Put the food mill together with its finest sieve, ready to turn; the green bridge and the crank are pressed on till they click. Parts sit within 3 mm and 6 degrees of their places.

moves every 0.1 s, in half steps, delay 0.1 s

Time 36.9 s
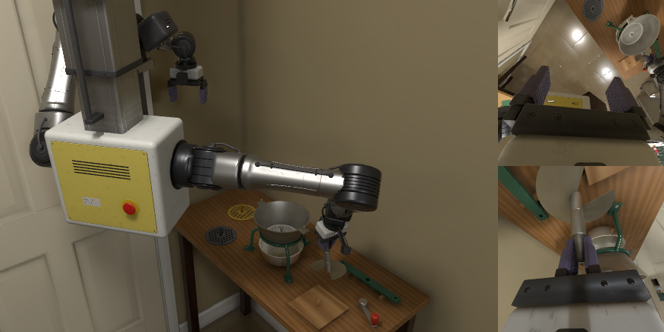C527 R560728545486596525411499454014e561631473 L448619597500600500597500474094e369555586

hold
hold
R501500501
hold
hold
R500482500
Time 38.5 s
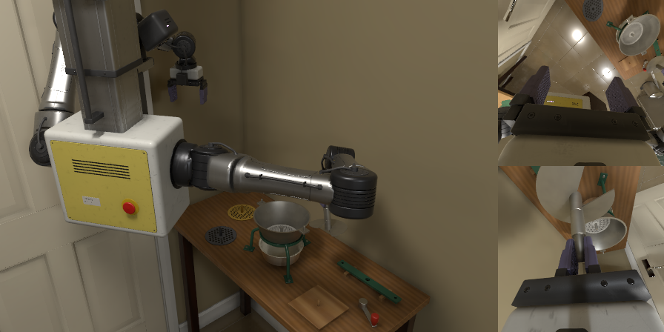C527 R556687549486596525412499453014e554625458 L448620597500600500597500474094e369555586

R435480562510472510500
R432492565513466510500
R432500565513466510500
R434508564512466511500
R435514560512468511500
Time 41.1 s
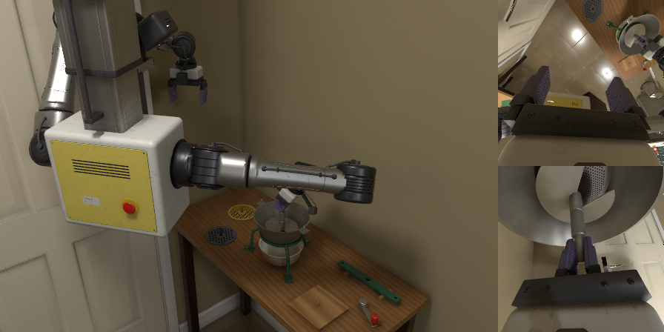C527 R524714580458587527446500416014e565641496 L448619597500600500597500474094e369555586

R500516500
R501516501
R501514501
R500510500
R500506500
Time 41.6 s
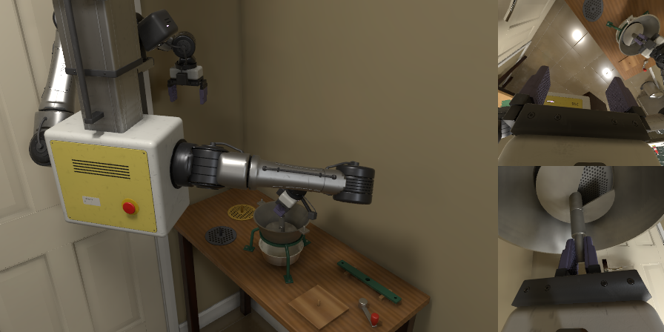C527 R524719580458587527446500416014e565643497 L448619597500600500597500474094e369555586

hold
hold
R500500500500500500514
hold
hold
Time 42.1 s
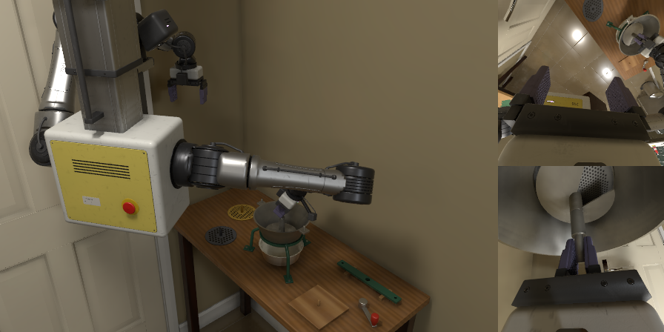C527 R524720580458587527446500416014e565644498 L448619597500600500597500474094e369555586

hold
hold
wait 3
R507486496500500500530
R517470488
R532454481
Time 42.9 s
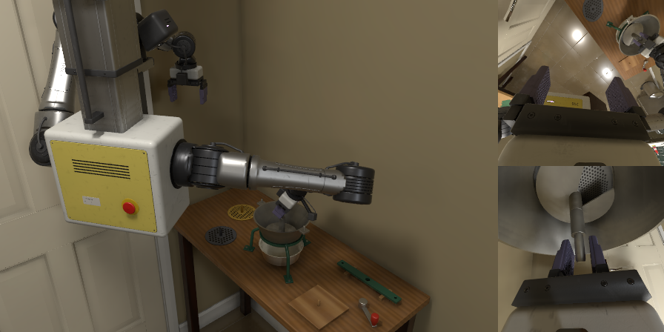C527 R524719580458587527446500416028e565643497 L448619597500600500597500474094e369555586

R547446473499502499500
R567456462494506494500
R584474453490508490500
R594496448490510488500
R596514448488512486500
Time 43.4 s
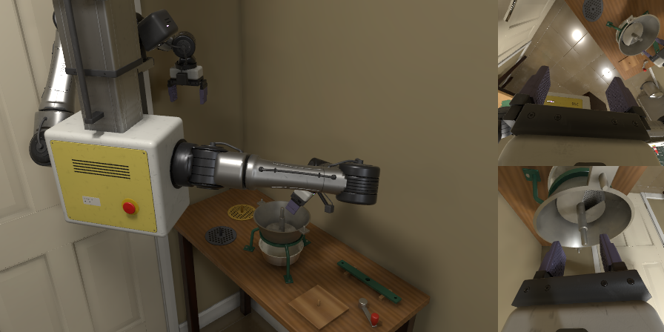C527 R539707571462589525443499418058e564635484 L448619597500600500597500474094e369555586

R595528450486512486500e495494476
R594536454487512485500e497502483 Le499504499
R591544454487512485500
R588550454487512485500
R585558454487512485500
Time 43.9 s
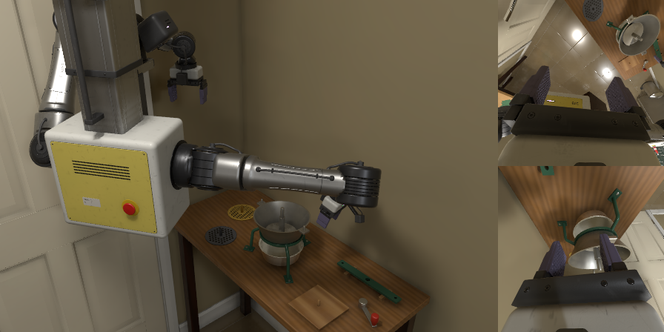C527 R565715557477596518434498425058e563633478 L448619597500600500597500474094e369555586

R582562457487512485500
R580568457487514485500
R575572461487512485500
R570578464487512485500
R560582469488512486500
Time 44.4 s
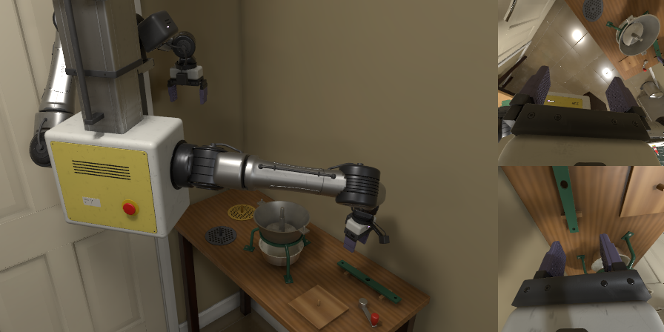C527 R587732545491599507425498433058e564637483 L448619597500600500597500474094e369555586

R545578476491508489500
R531572485494504492500e501534545
R517558494
R506542500
R501526499
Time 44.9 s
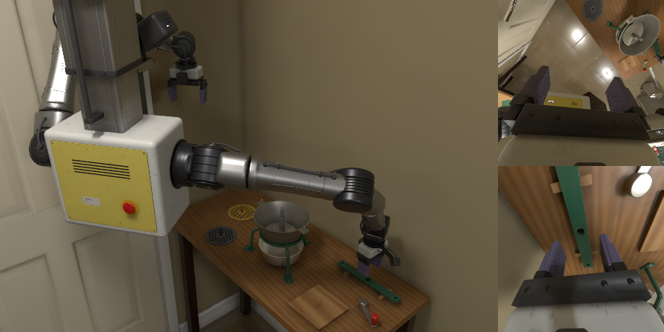C527 R598752539500600500421500438058e565646494 L448619597500600500597500474094e369555586

R500510500
R499502501
hold
hold
R500500500
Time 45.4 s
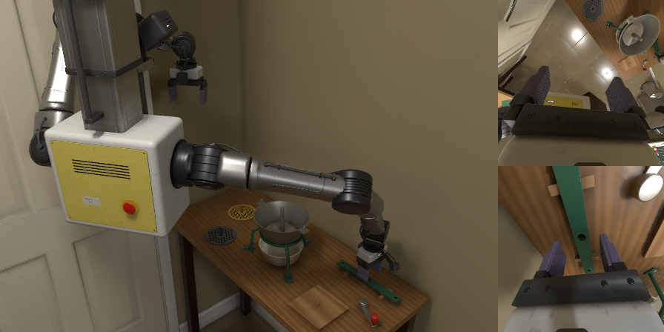C527 R598755539500600500421500438058e564648496 L448619597500600500597500474094e369555586

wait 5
R504500493504502504500
R508502488507502507500
R508522491506500503500
R503542497503500500483
R497542503
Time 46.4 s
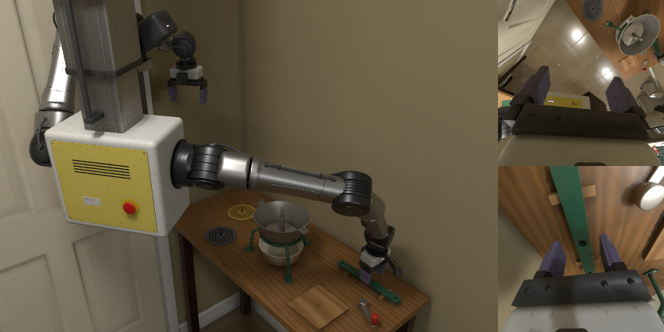C527 R600758537497600504421500439058e564650496 L448619597500600500597500474094e369555586

R499528501
R501514499
hold
hold
R500500500500498500460
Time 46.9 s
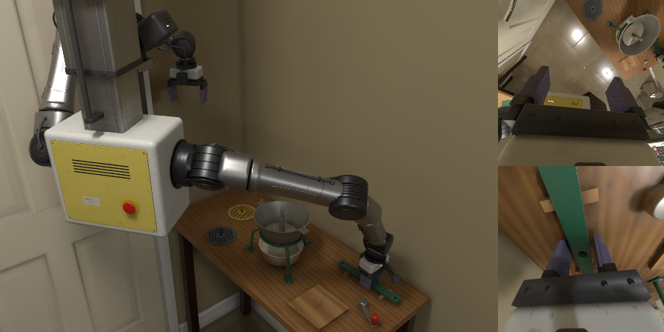C527 R600764538497600504421500439041e563655499 L448619597500600500597500474094e369555586

R500500500
hold
hold
hold
hold
R500482500
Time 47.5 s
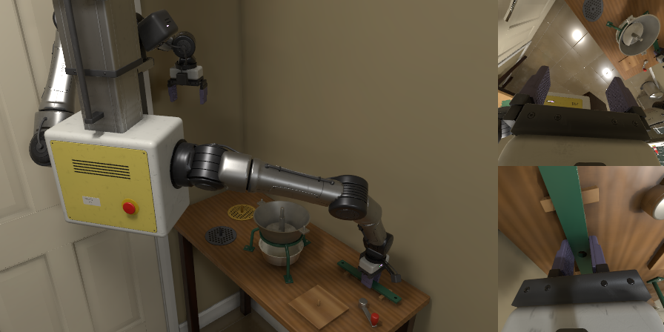C527 R600764538497600504421501438028e563655499 L448619597500600500597500474094e369555586

R501462499
R504436498
R503420497
R501424499
R500444500
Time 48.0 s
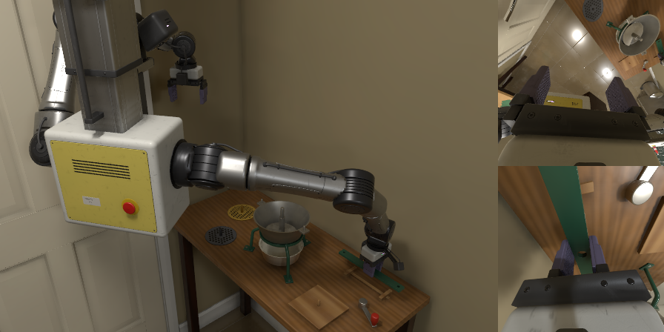C527 R600749537498600504421501438028e565646492 L448619597500600500597500474094e369555586

R499470501
hold
hold
hold
hold
R499484501
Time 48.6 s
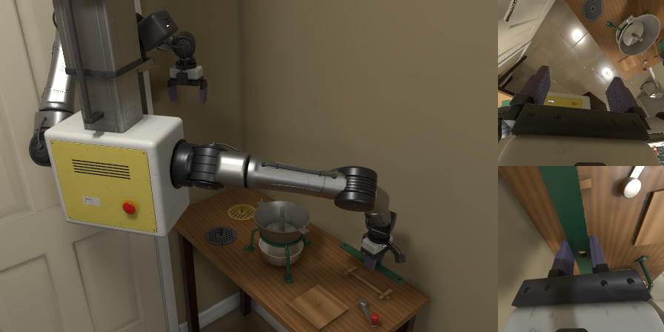C527 R600744537497600504421500438028e565641488 L448619597500600500597500474094e369555586

R496464504
R486442509
R472430515
R454424525497500500500
R439424535
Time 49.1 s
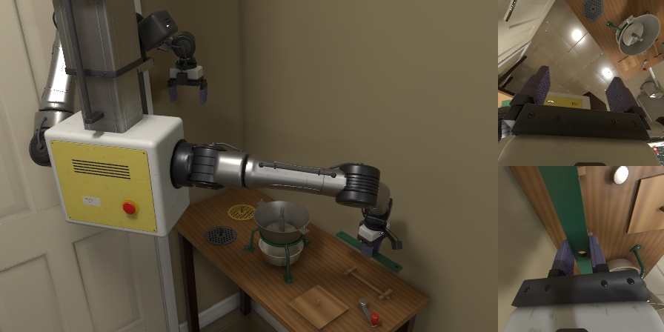C527 R595730540498600504421501439028e564636482 L448619597500600500597500474094e369555586

R429430540
R425438541
R420446543
R416450547497500500500
R413454547
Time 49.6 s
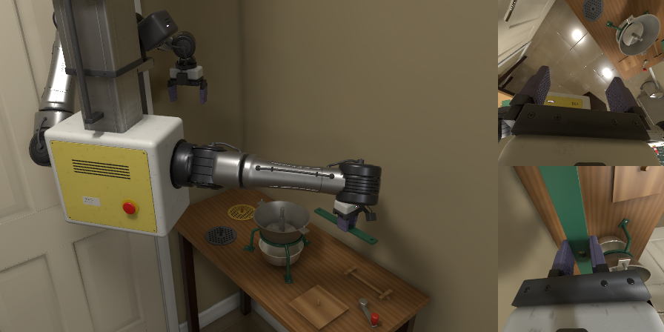C527 R575713551498600503421500439028e563631477 L448619597500600500597500474094e369555586

R412460549
R413464547500500500500
R411468550
R409474552499500499500
R408480550
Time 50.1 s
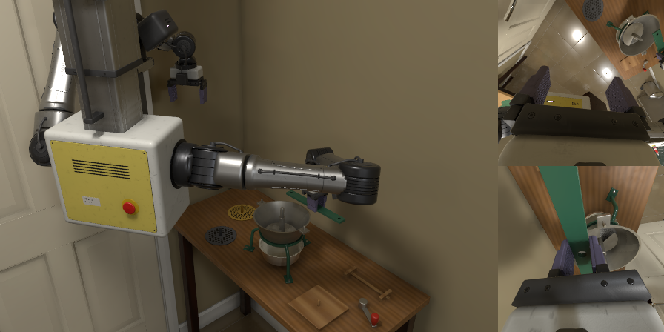C527 R551703564499600502421500439028e564634485 L448619597500600500597500474094e369555586

R411488550e507524571
R418500546499500501500e505516573
R433514538e500520566
R448528528e497524552
R471534513e497518533
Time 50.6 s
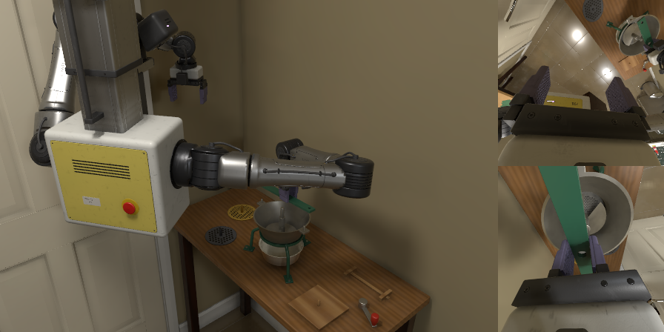C527 R530703577499600500421500439028e566641503 L448619597500600500597500474094e369555586

R490532504
R500520500
R500510500
hold
hold
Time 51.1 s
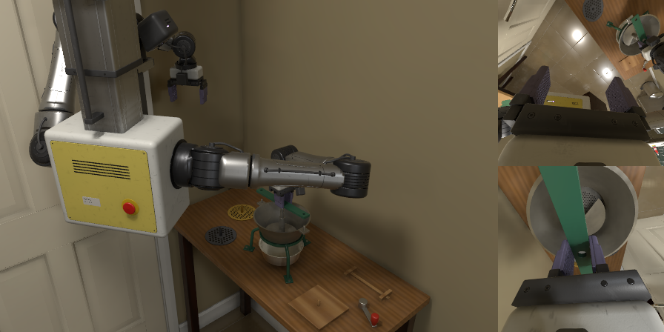C527 R527709578499600500421500439028e565644508 L448619597500600500597500474094e369555586

hold
R501502499
R503506497504500501500
R503508494506500503500
R503506494
R503504497501498501500
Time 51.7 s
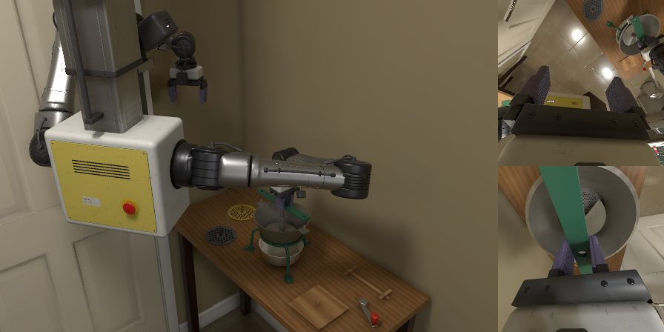C527 R528711577498600503421500439028e565644506 L448619597500600500597500474094e369555586

hold
R500502500
hold
R500500500
hold
hold
